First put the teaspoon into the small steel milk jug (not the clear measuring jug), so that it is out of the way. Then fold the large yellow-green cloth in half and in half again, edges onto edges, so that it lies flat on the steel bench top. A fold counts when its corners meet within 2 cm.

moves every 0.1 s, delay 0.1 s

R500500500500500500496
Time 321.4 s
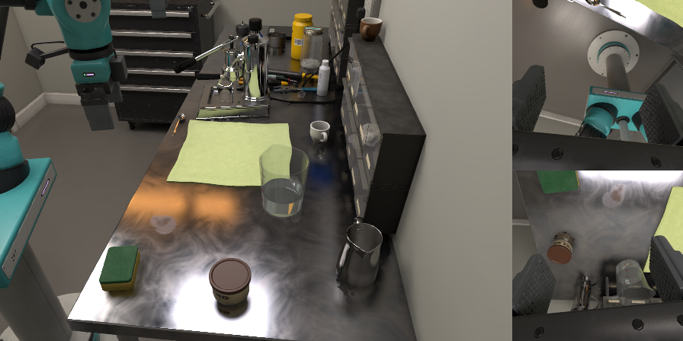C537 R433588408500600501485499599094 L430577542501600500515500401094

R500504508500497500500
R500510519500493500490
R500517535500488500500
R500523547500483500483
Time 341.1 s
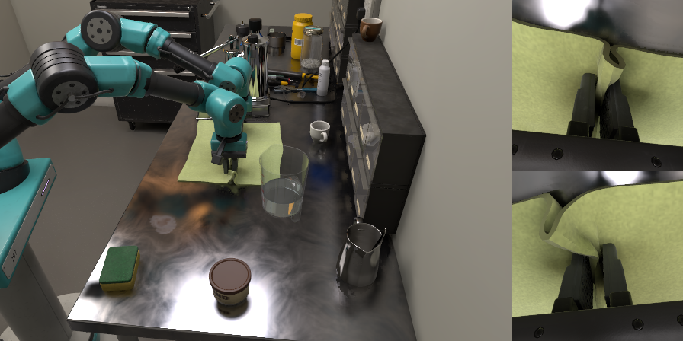C537 R482670473501600500400501506010 L485668529501600500600500494007

R499504499500500501495
hold
L500504500500500500500
hold
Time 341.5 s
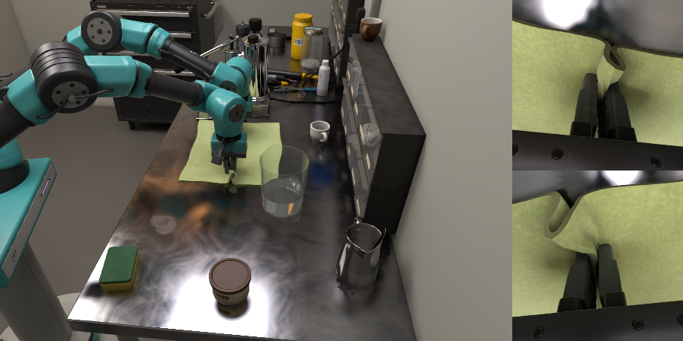C537 R482670473500600500400500506008 L485668529500600500600500494006

hold
R500497499499500499500 L500498500500500499500
R500488499499500498500 L500491500500500498500
R499475499500500497500 L500481499500500496500
R499465499500501496500 L501471499499501495500
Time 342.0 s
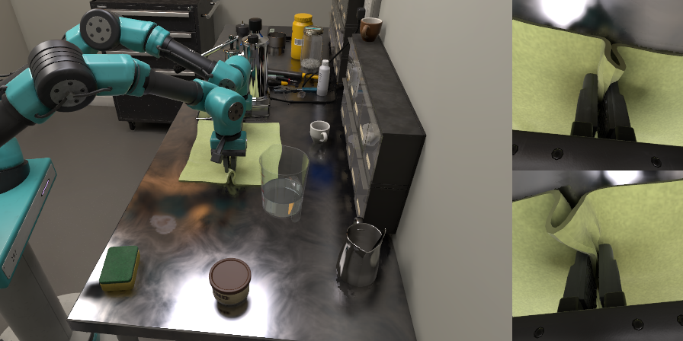C537 R482668473502600499400502506007 L485666529501600500600499494005

R499457498499501494500 L501460498499501494500
R500453496499501493500 L501455497499501493500
R499451495500501492500 L502451495500501492500
R499452493499501492500 L503452493500501492500
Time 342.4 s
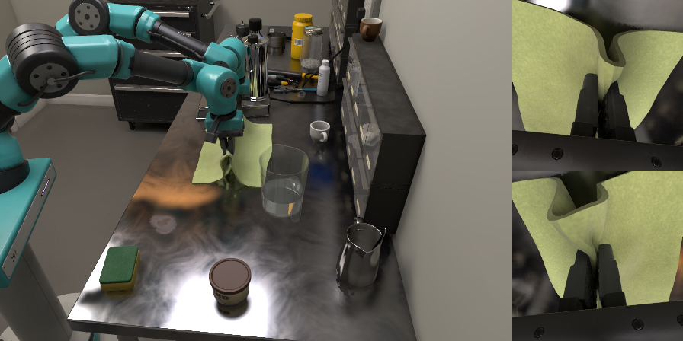C537 R482648472511599499401512507007 L485648528512599499599488493005

R498458484499503492500 L506457484499503491500
R497466474498505491500 L509466473498505490500
R496480464497508489500 L512480462498507489500
R496493460497509488500 L513494457497510488500
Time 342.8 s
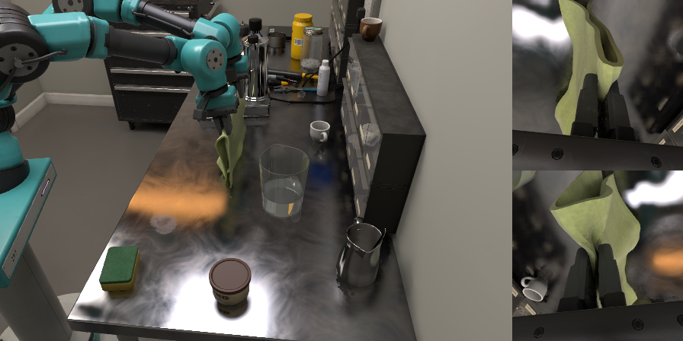C537 R481632465522597496403523511007 L488632521523597497597477489005

R496500457498510487500 L514500453497511488500
R495502458498510487500 L514502453497510487500
R496502465498509490500 L512502461498508489500
R497501476499506493500 L508502474499506492500
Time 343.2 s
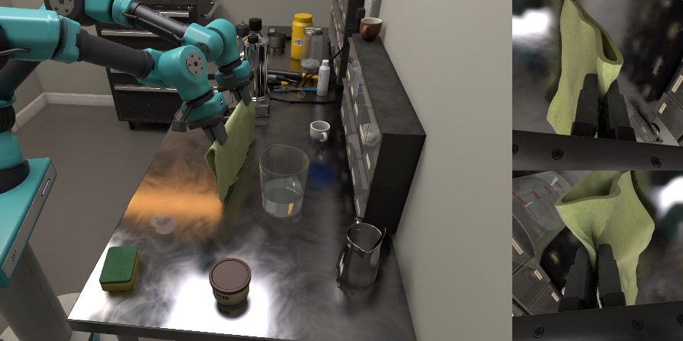C537 R479631445540591487413542525007 L494631499540591488587458476005

R498501487499503496500 L505501486
L502501495
hold
hold
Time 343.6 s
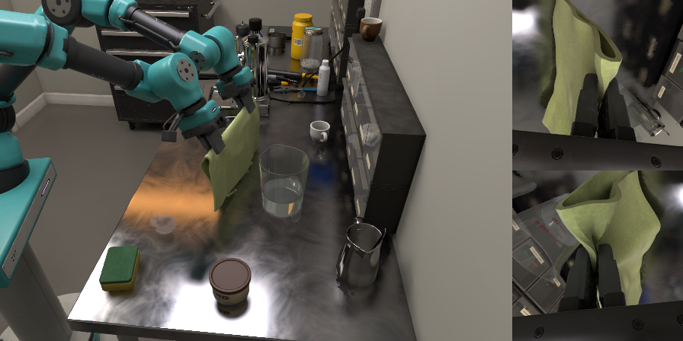C537 R478631441544589485416547528007 L496631494544588485584453473005

hold
hold
L500500501500501499500
hold
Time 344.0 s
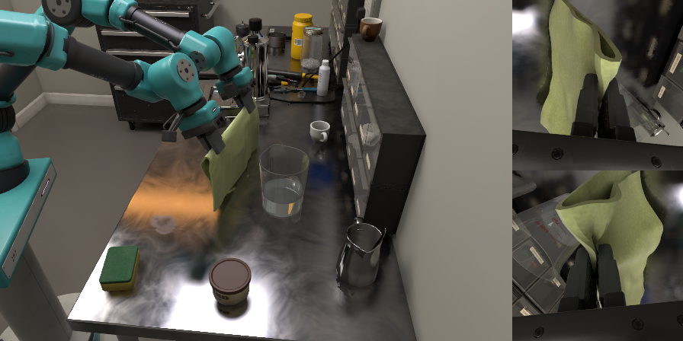C537 R478631441544589485416546528007 L496631494544588485584453473005

L500500501
hold
hold
R500500499
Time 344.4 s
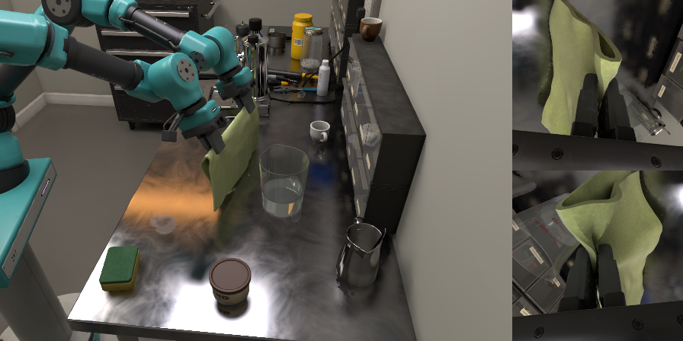C537 R478631441544589485416546528007 L496631494545588485584453472005

hold
hold
hold
hold
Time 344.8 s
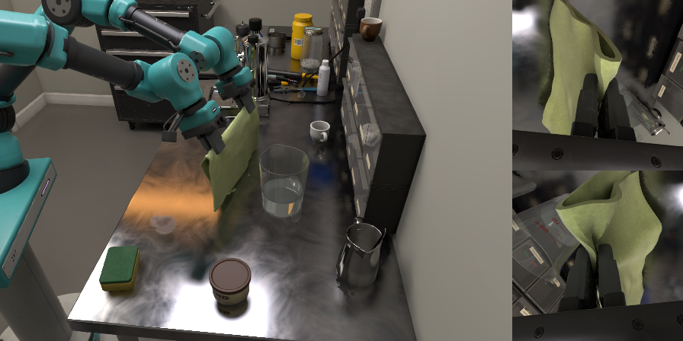C537 R478631441544589485416546528007 L496631494545588485584453472005

hold
hold
hold
hold
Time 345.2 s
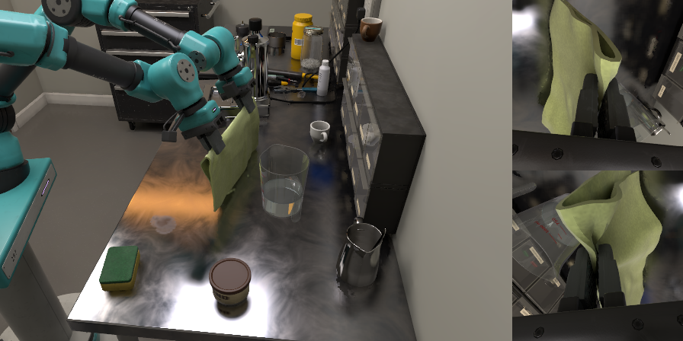C537 R478631441544589485416546528007 L496631494545588485584453472005

hold
hold
hold
hold
hold
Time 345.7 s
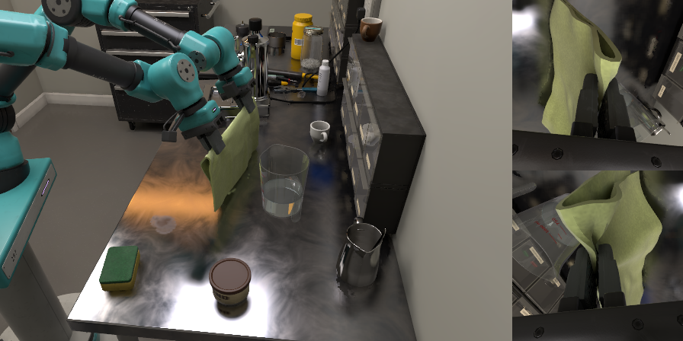C537 R478631441544589485416546528007 L496631494545588485584453472005

hold
hold
R493504502500500499500 L493504503
R484510505 L484508506
R474515509 L474511509
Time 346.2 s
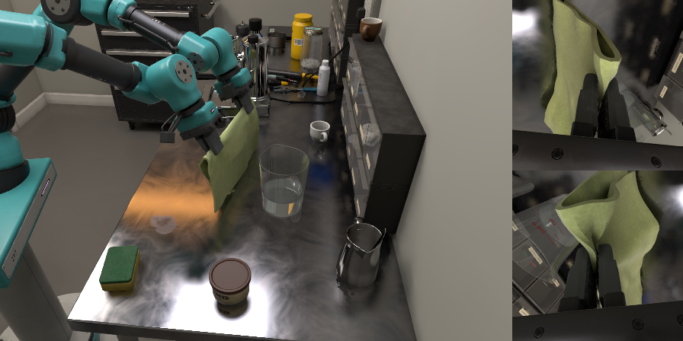C537 R475633442544588485416547528007 L493633495545588485584453472005

R468520511 L467515511500499501500
R464524512501500500500 L463520513
R465528511501500501500 L465525512501500502500
R466532511502500504500 L466530512502500504500
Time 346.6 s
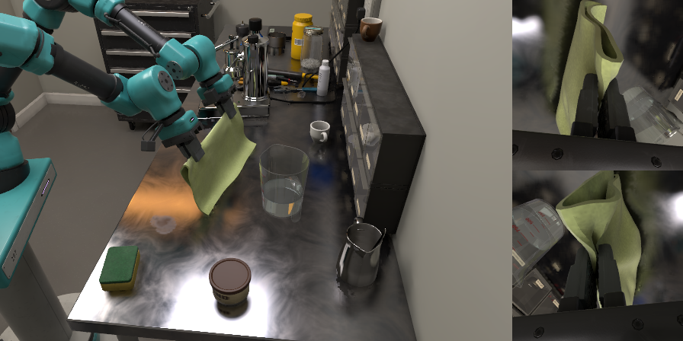C537 R462641446544588485416547528007 L480640499544589486584454473005

R468536511502500505500 L467535511502500505500
R468538510502500506500 L467537511502500506500
R468538510502500506500 L468537511502501506500
R469535510502500505500 L470534510502501505500
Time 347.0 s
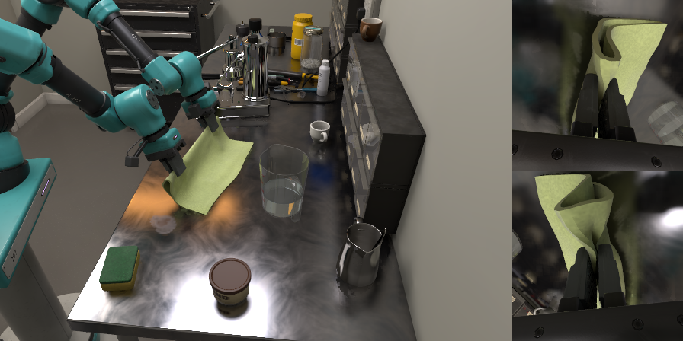C537 R447659451537592488413539529007 L464657505536593488588462471005

R472530509502500505504 L473529509501500504514
R478520507 L478519507501500503503
R483510506501500502513 L484509505501500502514
R488502504501500502500 L488501504500500502500
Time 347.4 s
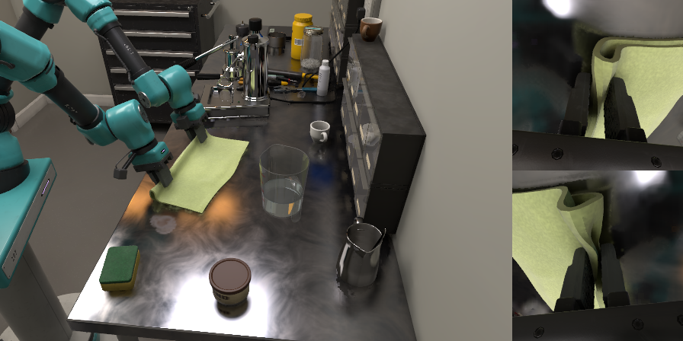C537 R437667454533594489411534530020 L455666508532594490589466470019

R491497503500500502520 L491497503500500502521
R492495503500500502500 L492494502501500502500
R491492503501500503514 L491492503501500503514
R487484504502500507500 L487483505502500506500
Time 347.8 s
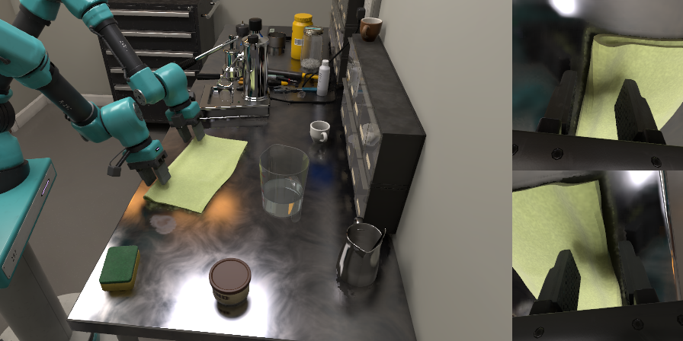C537 R433665455530595490410531530047 L451664509529595491590470470047

R483476505503500510503 L483476506503500509503
R484478505503500509500 L485477504503500509500
R488484504502500506500 L489484503502500507500
R493491503501500504500 L494491502
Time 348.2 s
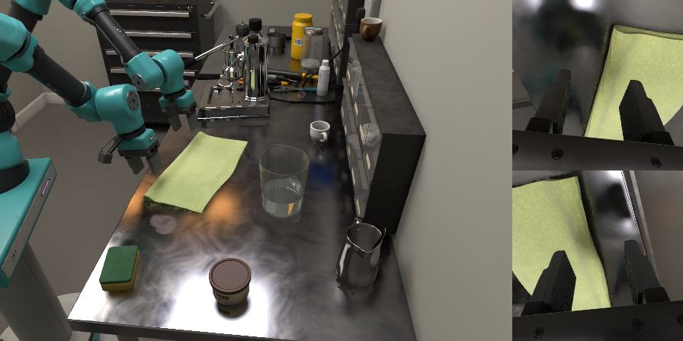C537 R427657457519598494407520531050 L445655511519598494593480469050

L498497500501500502500
hold
L500500500500500500500
hold
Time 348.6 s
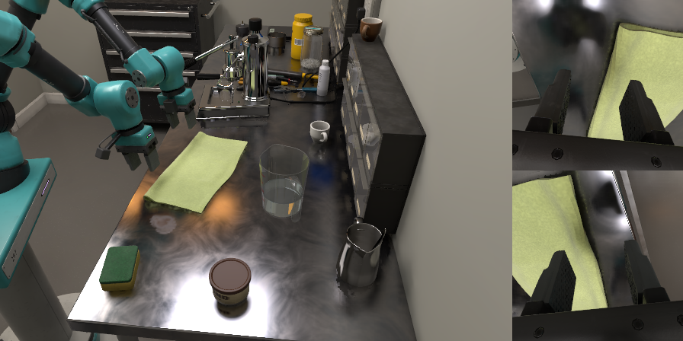C537 R426656458517598495407518531050 L444654511516599495594483469050

R501499500500499500505
R507499499499493501500
R514498497499487503500
R522497495498480505500
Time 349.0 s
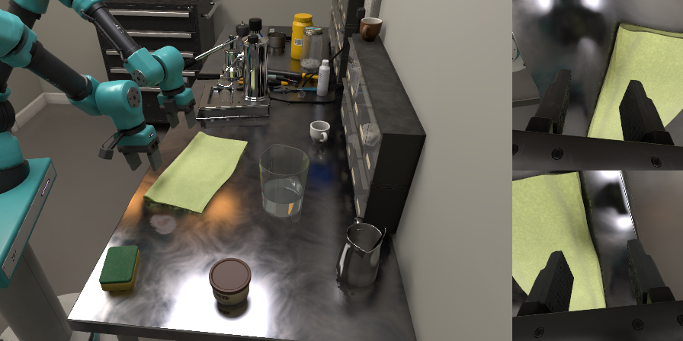C537 R429655457515599495404516522055 L444654511516598495594483469050

R528495495498473506507 L500500499500501500505
R532495497498470506500 L500500496501506499500
R531496499498470506505 L500499491502513497503
R532498504499469506500 L500498486503521495500
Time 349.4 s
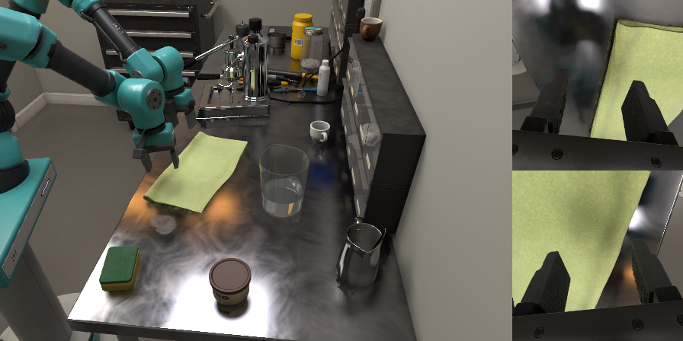C537 R442653456508600498402507479067 L444654509518598495590481460057

R531499508500469506505 L499497482503526493505
R529500512500469506500 L499498481504529492500
R529501515501469505505 L500498480505530492505
R528502518502470505500 L501499480506529492500
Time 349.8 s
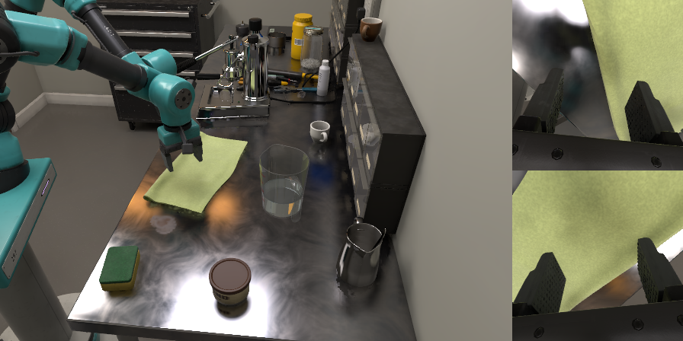C537 R455653461500600501422500437077 L444653501526596492563477426067

R526502519502470505505 L502499480506528492505
R526503520503469504500 L503500480507528492500
R525505519504471504500 L504500480507528492505
R520514516503479503500 L504501481508528492500
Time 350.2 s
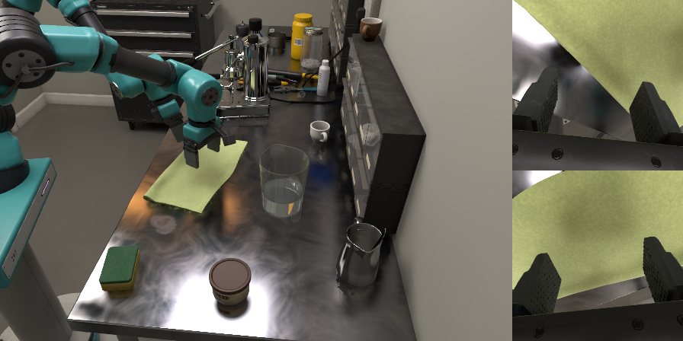C537 R465654468493600503452499412082 L445652494533594490529480406076

R514522512502487502500 L504501481509528491505
R506522506501494501500 L504501481509527491500
R501518502500498500505 L506503481509526491500
R499510501 L507510482507520493500
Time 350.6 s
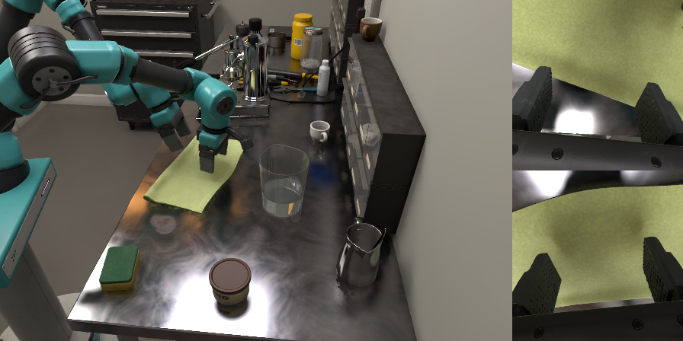C537 R470663472490599504469500405087 L447653484541590487481495402082

R499503500500500499497 L507517485504513495500
L506519490502506498500
R500500500 L504517496500502499505
L502510500
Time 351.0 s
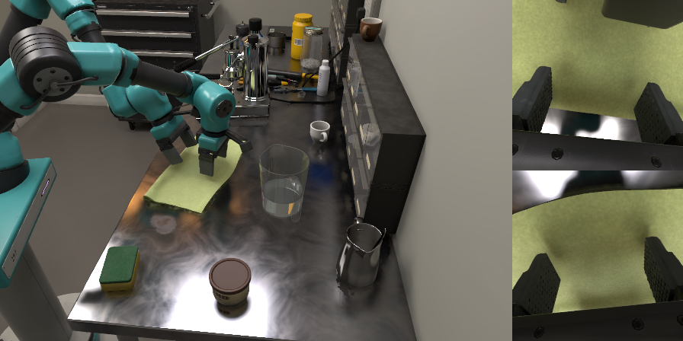C537 R470664472490599504469500405084 L449660479543589486468501405082

L501503501
L500500500500500500497
hold
L500500500
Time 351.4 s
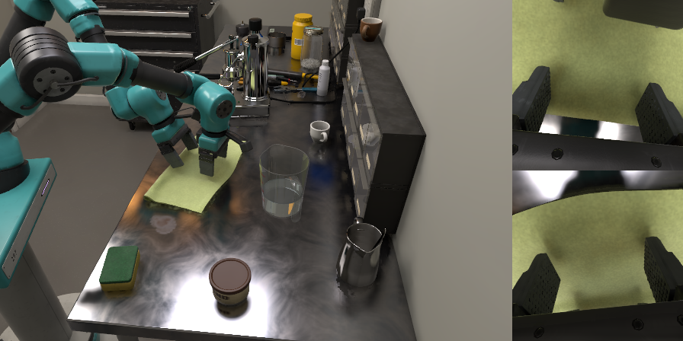C537 R470664472490599504469500405084 L450661479543589486468501405084

hold
hold
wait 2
L500499500
hold
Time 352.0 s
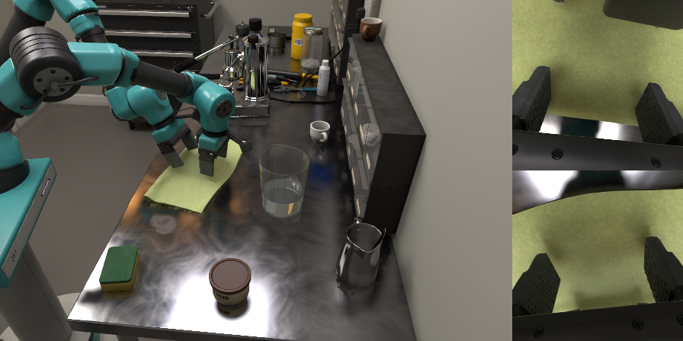C537 R470664473490599504469500405084 L450661479543589486468501405084

hold
hold
R500503500 L500503499
R500508501 L500507499
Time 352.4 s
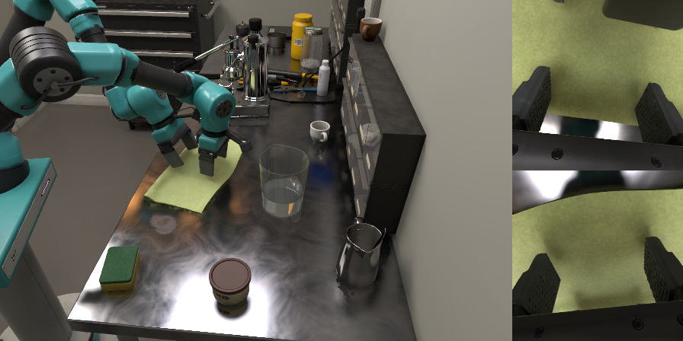C537 R470664473491599504469500405084 L450661479543589486468501405084

R500511501 L500510500
R500512500 L500511500
R500511500 L500511500
R500509500 L500509500
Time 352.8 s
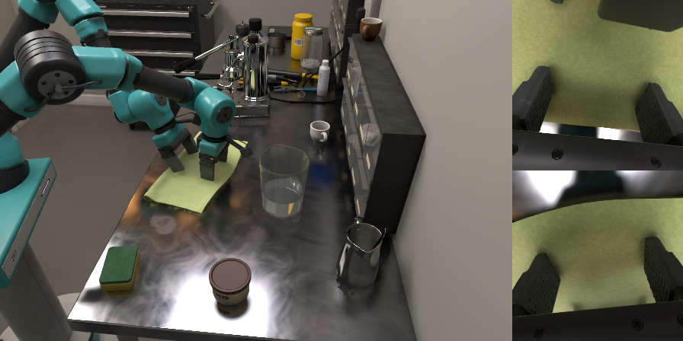C537 R470669473490599504469500405084 L450665479543589486468501405084

R500509500 L500507500
R500506500500500501500 L500506500
R500505500 L500504500
R500505500
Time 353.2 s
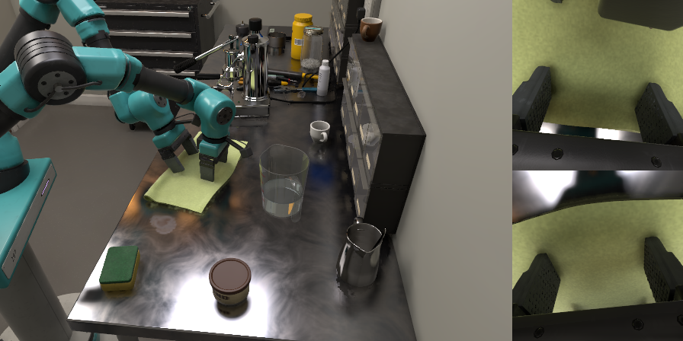C537 R470669473491599504469501405084 L450666479544589486468501405084

R500504500500500501490 L500503500500500501490
R500504500500500500490 L500503500500500501490
R500505500500500500490 L501504500500500500490
R500504500500500501490 L500503500500500500490
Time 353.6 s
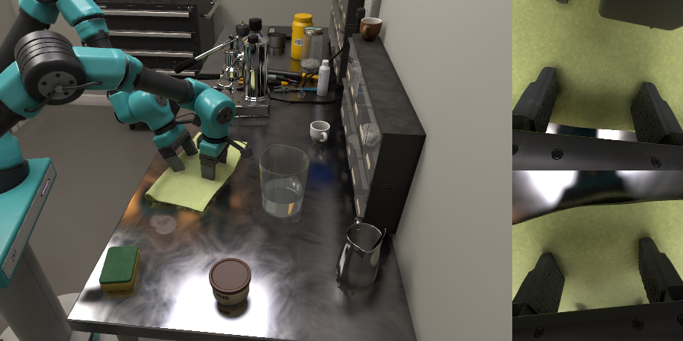C537 R470669473491600504469501405074 L450666479543589486468500405071

R500504500500500501490 L500503500500500500490
R500505500500500500490 L500503500500500500490
R500504500500500500490 L500503500500500500490
R500504500500500501490 L500504500500500501490
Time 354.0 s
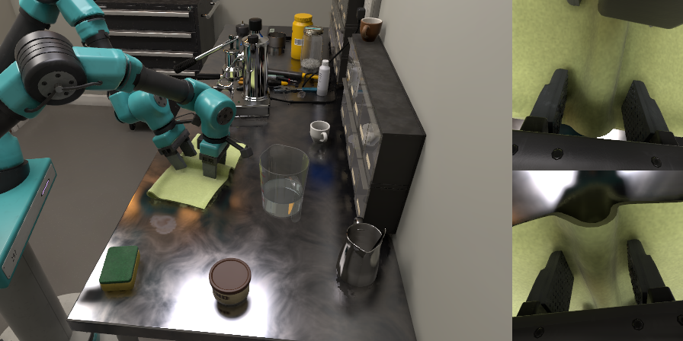C537 R470669473491599504469501405052 L450666479544589486468501405051

hold
L500503500
R499505500500501500490 L500503500500500500490
R499505500500501500490 L500503500500500500490
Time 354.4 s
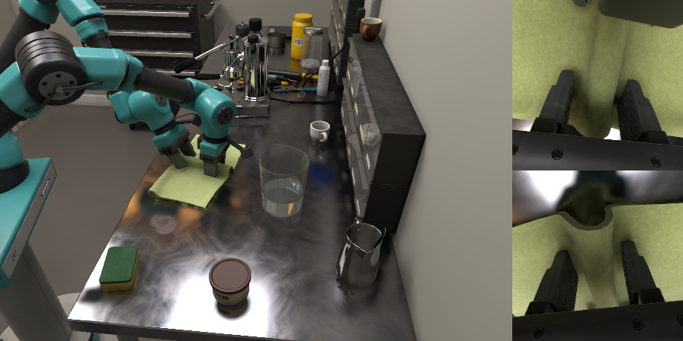C537 R470669473490599504469501405041 L450666479543589486468500405041

R500504500499500500490 L500503500500500500490
R500504500499500501490 L500503500500500500490
R500504500500500501490 L500504500500500500490
R500504500500500500490 L500503500500500501490
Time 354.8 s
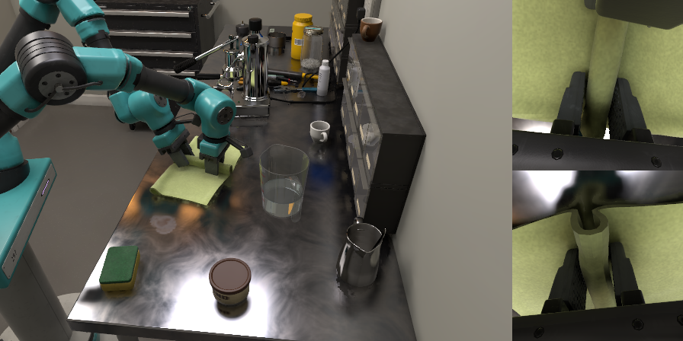C537 R470669473490599504468500405022 L450666479544589486468501405022

R500505500500500500491 L500503500500500501491
R500505500500500501491 L500504500500500500491
R500504500500500501493 L500503500500500500493
R500504500500500500494 L500503500500500501494
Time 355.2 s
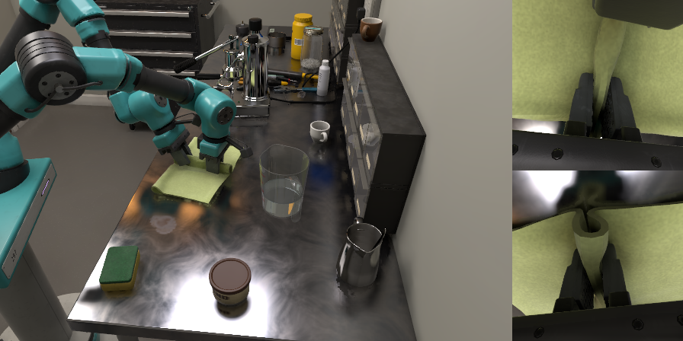C537 R470669473490599504468500405011 L450666479544589486468501405011

R500505500500499500495 L500504500500500501494
R500505500500499501495 L500503500500500500494
R500504500500500501495 L500503500499499500494
hold
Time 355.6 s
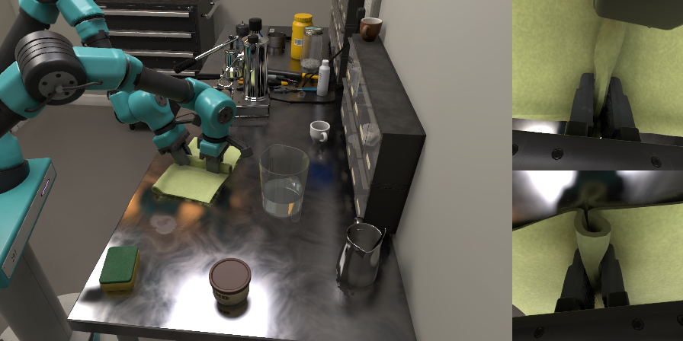C537 R470669473490599504468500405011 L450666479544589486468501405011

hold
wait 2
R499497500 L499496500
R499489500 L500488500500500501500
R500478501 L500477501
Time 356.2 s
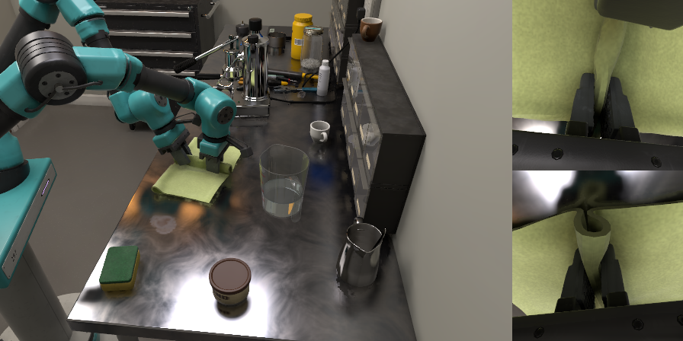C537 R470668473490599504468500405010 L450665479543589486469500405011

R501468502 L501469503
R502462505 L502463506
R503462507 L503461508
R504460512 L503460511
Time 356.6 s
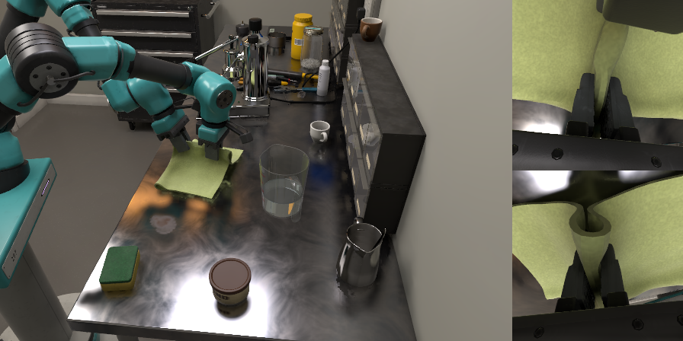C537 R470656474490599504468500405010 L450653481543589485468500405011

R505458517 L505459516
R508463524 L508463524
R511471532 L511470531
R511481532 L511480532
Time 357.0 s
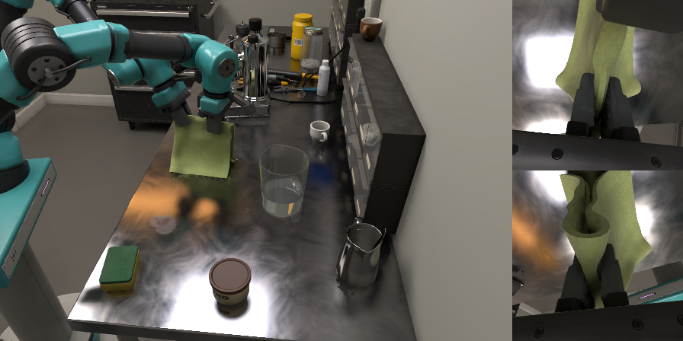C537 R473639481490599504468500405010 L452635488543589486468500405010

R508488525 L508488525
R505494516 L505494515
L502498507
hold
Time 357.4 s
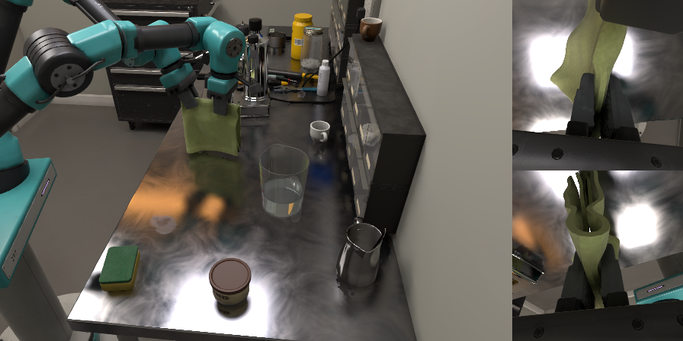C537 R476632492490599504468500405010 L456629499543589486468500405010

hold
hold
R498504493502500499500 L498504492501500500500
R496509485503500499500 L495509484503500499500
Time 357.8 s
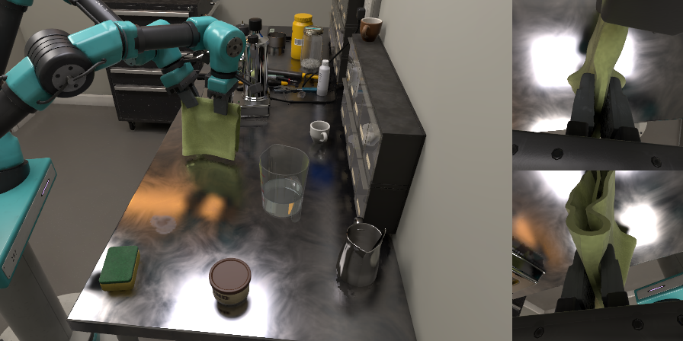C537 R476633492490599504468500405010 L456629499543589486469500405010

R493513476506500498500 L492515476506500498500
R491517471508500497500 L490519472507500497500
R490517466508500497500 L489520466508500497500
R489519468508500497500 L489521467508500497500
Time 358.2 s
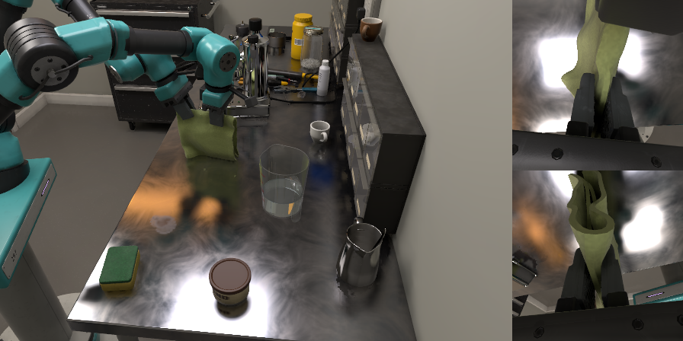C537 R473639481493599513468510406010 L453636488546589494469510406010

R490522469510499497500 L489524468509500497500
R490525469511499497500 L489526470510500496500
R490528469512500496500 L489530469512500496500
R490529470513500496500 L490531470512500496500
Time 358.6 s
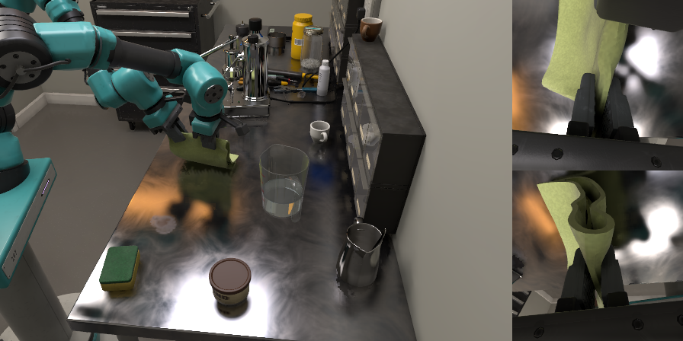C537 R469648469497597525470523407010 L448645475549587505469523408010

R490530470513500496500 L490531470513500496500
R490529471513500496500 L490529471512500496500
R491524474510500497500 L491524473510500497500
R493518477506500498500 L492519477507500498500
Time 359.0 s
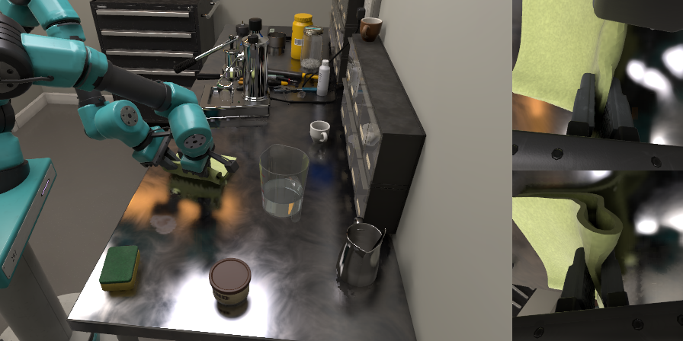C537 R464662455504590544471543414010 L444660461555581522472543414010

R494512483503500499500 L494512483
R496506489 L496507490
R498502495 L498502495
R500501498 L499501498
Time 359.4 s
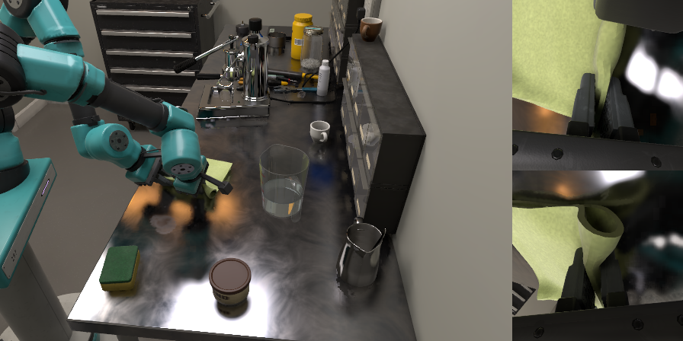C537 R462666448505588547472547416010 L441664454556579525472547416010

hold
hold
R500499499500500500508 L500500499500500500509
R499498497500500500516 L499498497499500500516
